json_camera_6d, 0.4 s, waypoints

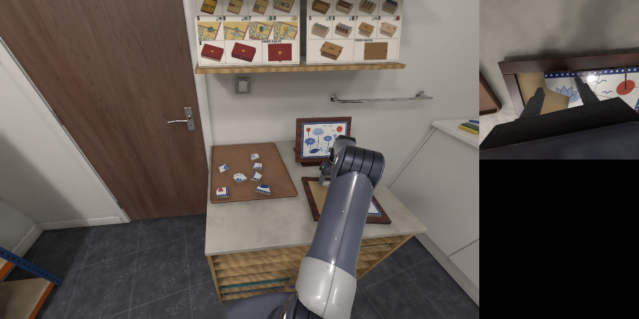R 432 111 865, 0 78 63, 98 -11 14, 62. Base. Camera 1492, 0 -77 -63
{"arm": {"position": [0.432, 0.111, 0.865], "rotation": [-0.177, -0.618, 0.766, 0.984, -0.115, 0.136], "gripper": 0.062}, "base": [0.000, 0.000, 0.000]}

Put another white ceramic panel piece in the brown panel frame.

{"arm": {"position": [0.431, 0.087, 0.845], "rotation": [-0.177, -0.618, 0.766, 0.984, -0.114, 0.135], "gripper": 0.058}, "base": [0.000, 0.000, 0.000]}
